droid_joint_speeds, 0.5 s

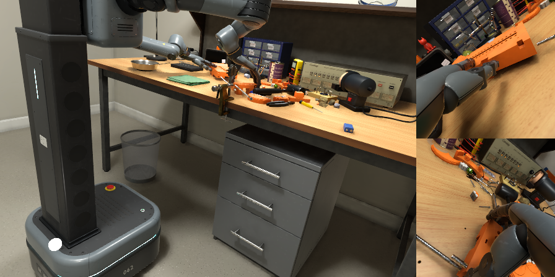R joints 59 72 -67 104 -135 75 -89, 575 -269 789, 3 -1 -100, 80 -60 3, 96, tips 23 -8 123, 30 114 119, 6 112 123, -18 105 121. L joints 44 40 -60 84 21 -39 55, 703 89 750, 22 -11 -97, -93 26 -24, 50, tips 72 -87 86, 34 -147 90, 6 -160 93, -22 -148 91. Torso joints 555. Camera -537 -928 1044, 74 55 -38, 62 -78 10

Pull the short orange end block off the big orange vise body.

[0.00, 0.00, 0.00, 0.00, 0.00, 0.01, 0.00, 0.06, 0.002, 0.000, 0.000, 0.000, 0.000, 0.000, 0.000, 0.000, 0.000, 0.000, 0.000, 0.000, 0.00, 0.01, 0.00, 0.00, 0.02, 0.01, -0.01, 0.65, 0.000, 0.000, 0.000, 0.002, 0.003, 0.004, 0.000, 0.006, 0.007, 0.000, 0.001, 0.002, 0.000]
